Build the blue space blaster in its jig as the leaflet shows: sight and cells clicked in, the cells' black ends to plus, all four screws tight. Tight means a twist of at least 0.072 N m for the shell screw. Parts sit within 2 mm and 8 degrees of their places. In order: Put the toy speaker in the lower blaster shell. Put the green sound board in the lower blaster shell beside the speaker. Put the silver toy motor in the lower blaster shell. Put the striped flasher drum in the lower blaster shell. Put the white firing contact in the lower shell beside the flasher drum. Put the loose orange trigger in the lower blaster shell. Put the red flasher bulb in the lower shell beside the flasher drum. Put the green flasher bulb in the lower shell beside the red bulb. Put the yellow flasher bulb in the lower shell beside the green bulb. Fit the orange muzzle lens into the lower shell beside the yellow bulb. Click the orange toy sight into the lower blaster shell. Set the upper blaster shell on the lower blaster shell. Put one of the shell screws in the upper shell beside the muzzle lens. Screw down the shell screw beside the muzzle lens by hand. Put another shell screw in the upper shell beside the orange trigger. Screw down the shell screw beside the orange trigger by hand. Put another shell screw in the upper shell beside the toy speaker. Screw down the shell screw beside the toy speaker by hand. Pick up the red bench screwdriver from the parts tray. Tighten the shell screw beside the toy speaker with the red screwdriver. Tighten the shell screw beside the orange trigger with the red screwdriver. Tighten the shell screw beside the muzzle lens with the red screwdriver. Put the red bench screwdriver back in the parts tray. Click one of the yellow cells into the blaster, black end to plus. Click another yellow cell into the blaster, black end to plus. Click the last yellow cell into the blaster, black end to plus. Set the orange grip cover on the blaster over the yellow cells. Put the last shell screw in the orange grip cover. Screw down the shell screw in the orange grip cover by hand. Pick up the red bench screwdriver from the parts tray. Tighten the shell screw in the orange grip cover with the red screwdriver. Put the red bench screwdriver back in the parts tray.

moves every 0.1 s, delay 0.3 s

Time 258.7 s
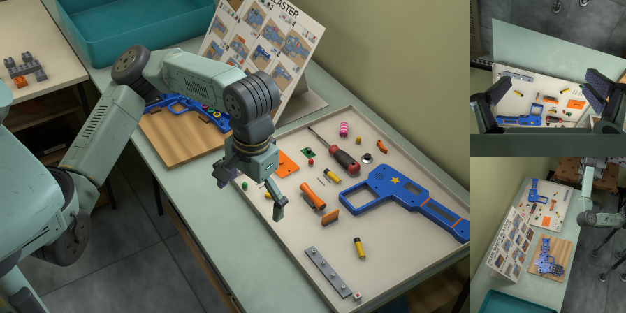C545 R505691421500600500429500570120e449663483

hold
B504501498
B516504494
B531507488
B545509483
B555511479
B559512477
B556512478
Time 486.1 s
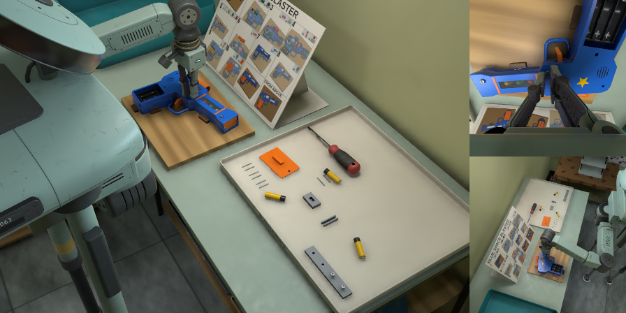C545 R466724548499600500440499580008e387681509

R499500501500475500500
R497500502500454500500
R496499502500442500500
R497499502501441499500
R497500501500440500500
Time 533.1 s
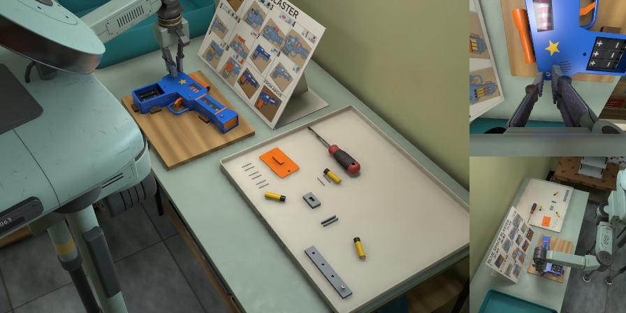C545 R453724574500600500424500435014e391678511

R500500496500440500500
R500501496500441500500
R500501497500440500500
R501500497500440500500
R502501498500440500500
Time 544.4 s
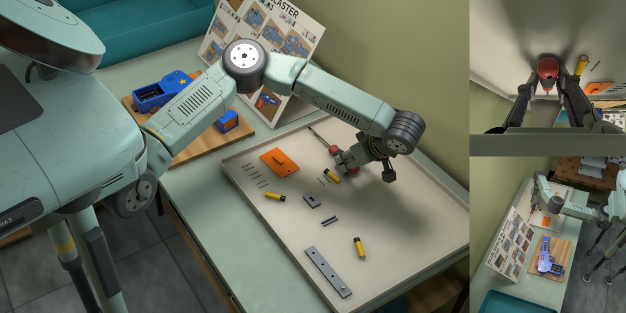C545 R566735490472582550413500450033e503668496

R500494500
R500487500
R500479500
R500476500
R500479500
R500486500
R500493500
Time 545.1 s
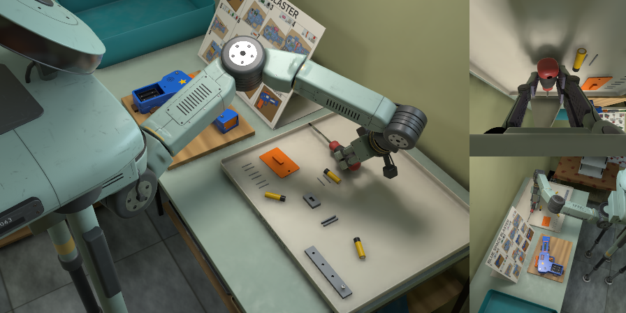C545 R566731490472582549413500450033e502666496

hold
hold
hold
R499490501500499500500
R496479503499497500500
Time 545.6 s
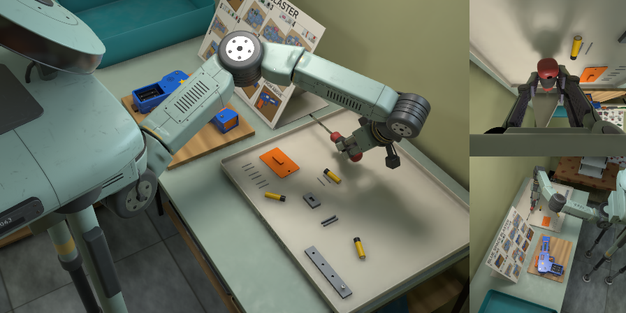C545 R566724490472582549413500450033e501663495

R486467509495489497500
R475462516492481494500
R465461523489474491500
R459467525488470489500
R456471529489467487500
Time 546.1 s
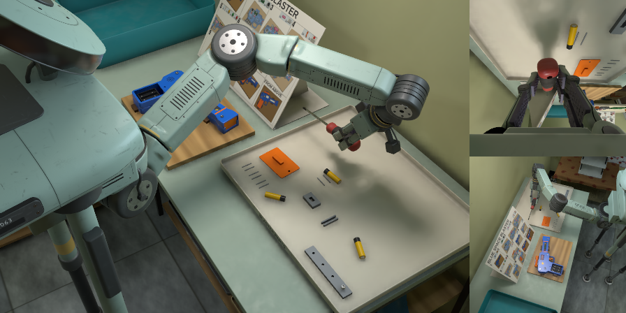C545 R562714492469585542419500441033e498659496

R455473531490467485500
R456475531492468484500
R456476532494468484500e427497519
R456478533496469484500e429510518
R456480534497470483500e428512512
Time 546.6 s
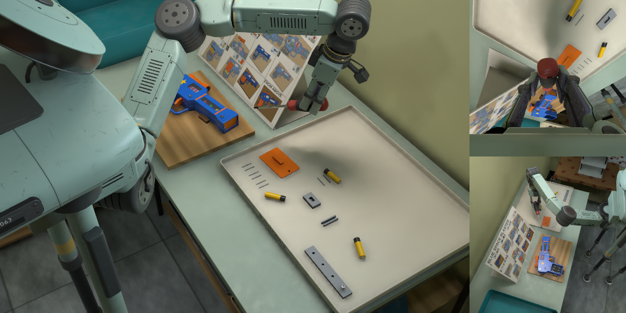C545 R543699504476596513457501410033e469651510

R455481535499470483500e427507502
R455481535502471483500
R454482536504471483500
R455484536506471484500e438518490
R453485537507470485500e442522488
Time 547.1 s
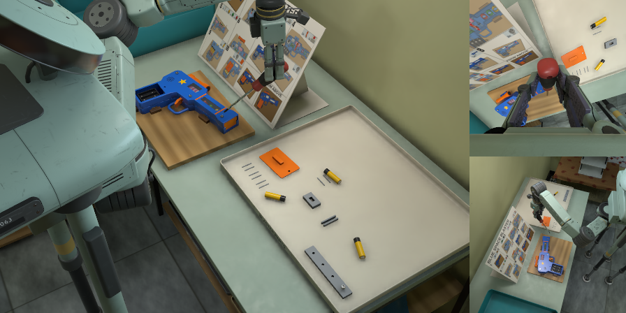C545 R519688521505600501512500401033e430653516

R454487537509471486500e446516481
R452488538511471486500
R453490537513471487500
R452492538514469489500
R452494538515469491500
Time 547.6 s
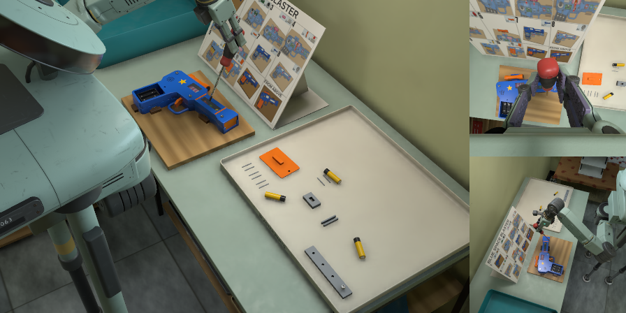C545 R492679542530592526565500424033e396660508

R452496537517470492500
R454499535517471494500
R459504531515473496500
R468509524512479498500
R480514515508487500500
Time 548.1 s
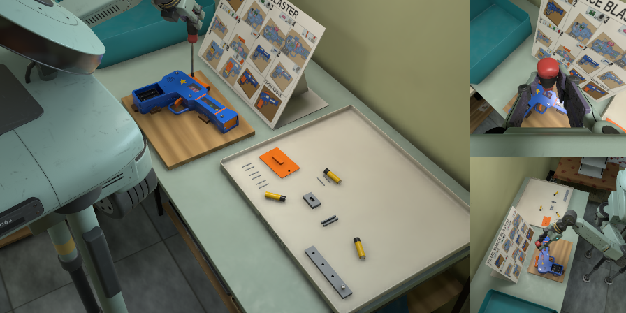C545 R466675561520573565595500470033e376663492

R491514507504494500500
R498509502
R500504501
hold
hold
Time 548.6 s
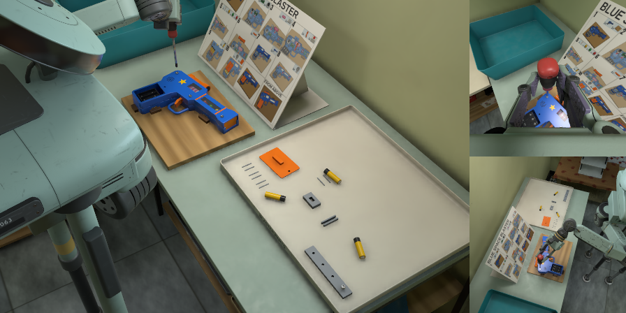C545 R454680570503562579600500497033e371663486

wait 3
R500503499
R500506499
R500507499
R500505500499500500500
R500504500
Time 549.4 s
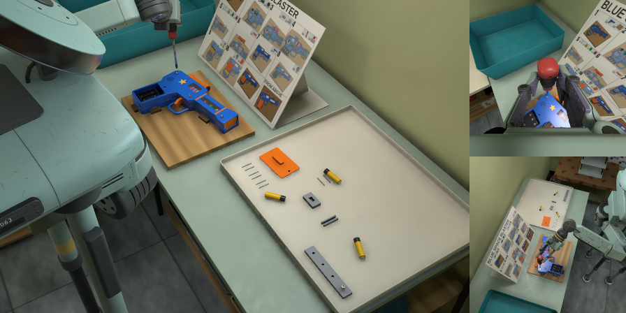C545 R454682570503562579600500497033e371663487

R500504500
R500504500500501500500
R500504500500503500500
R499503500500509500500
R498503500500516500500
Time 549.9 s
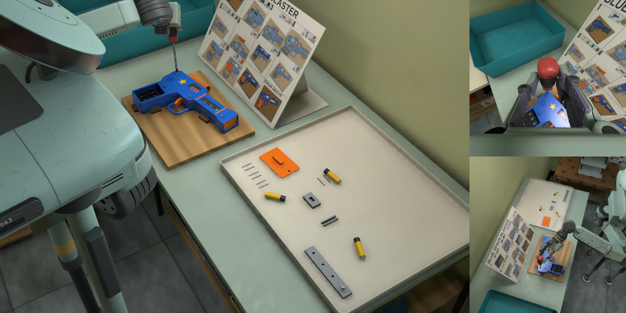C545 R454685570503562578600500497033e371665487

R497503501499523499500
R497503501499527500500
R497503502499529500500
R498503502499529500500
R498503502499529500500
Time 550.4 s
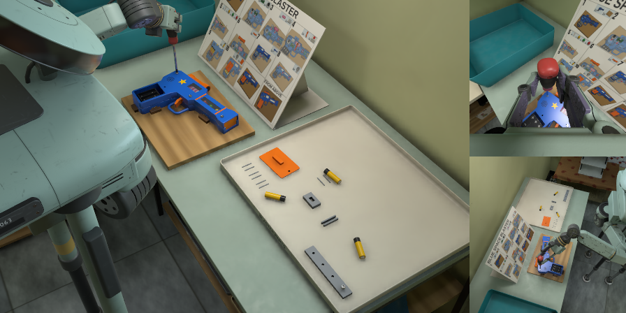C545 R453685570519562576597500475032e365673483

R498503502500530500500
R498503502500530500500
R499503503500530500500
R500503503500531500500
R500504503500531500500
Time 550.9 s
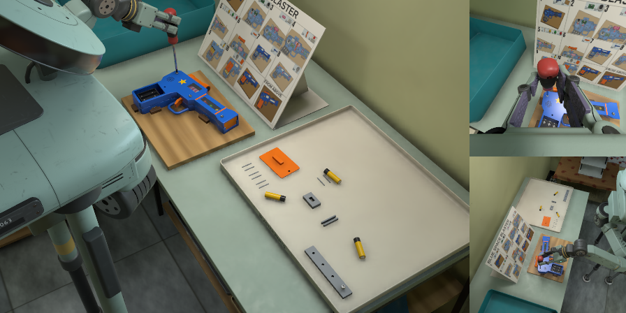C545 R452685571551562560576500435033e361690481

R500504503500531500500
R501504503500530501500
R501504503500531501500
R501504503500531501500
R501505503500531501500
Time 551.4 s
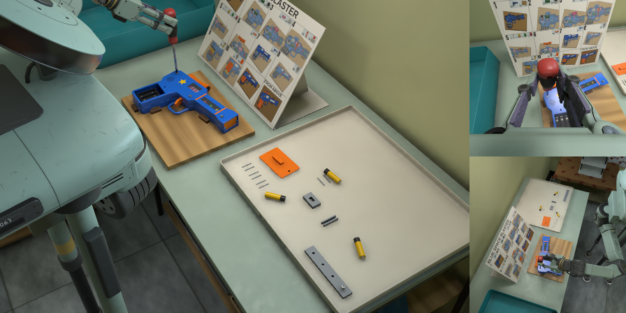C545 R451685572575562523529499404033e369698493

R502505502501530501500
R502505502501526501500e535480525
R502505502501521501500e528478517
R502505501501513501500e517485510
R501505500501507501500
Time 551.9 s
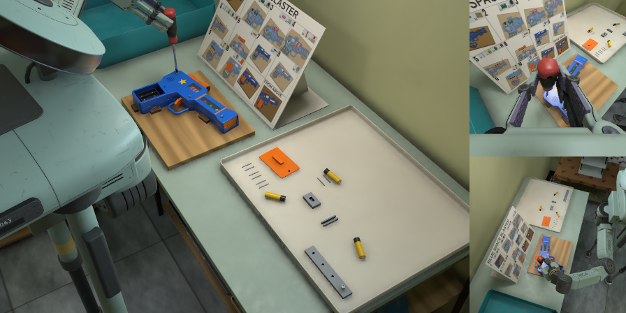C545 R451685574577562482478499402033e385693509

hold
hold
hold
Re505505503
Re507509504
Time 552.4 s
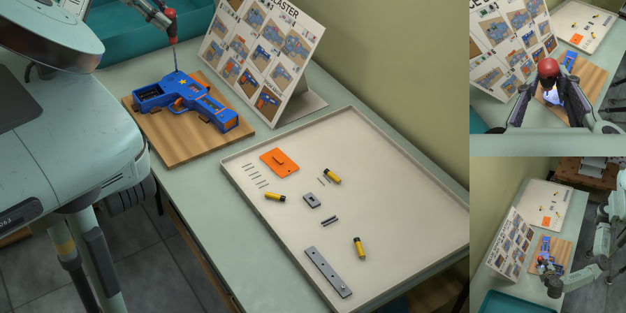C545 R451685574573562470462499408033e392687513

Re509511506
R501503499501499501500
R501500499501494501500
R500499499500491500500
R500499499500491500500
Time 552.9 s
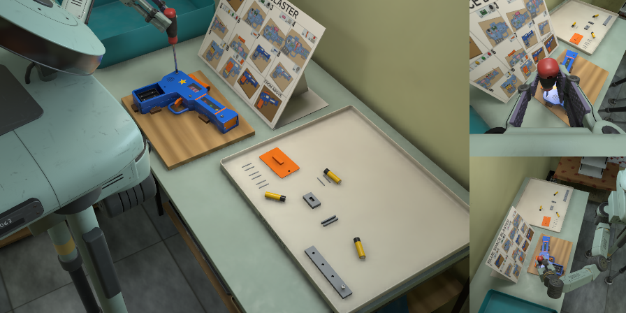C545 R451685574572562470462499407033e393689514

R499497499500494500500
R499496500
R500492499500498500500
R501488498500497500500
R503487491500487500500
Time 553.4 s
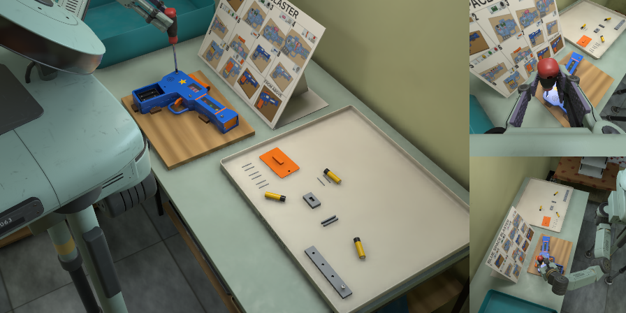C545 R451684574575563479474499403033e388693511

R506492482500475500500
R507496475501467499500
R508498472501463499500
R509500472500462499500
R510501472499461499500e468494459
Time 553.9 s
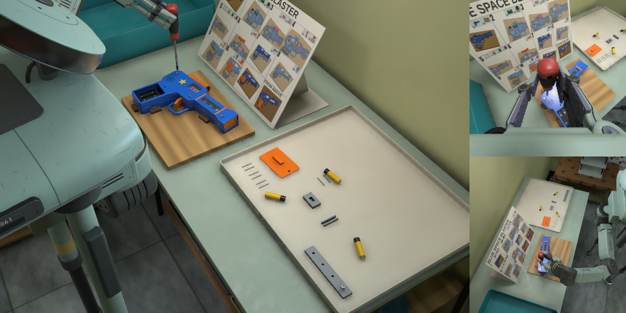C545 R453680570577563494493499400033e380694505

R511500472500462499500e476481464
R512500471500461499500e483465469
R512500472500461499500e494454481
R512502474499462499500e505445492
R511502479500468499500
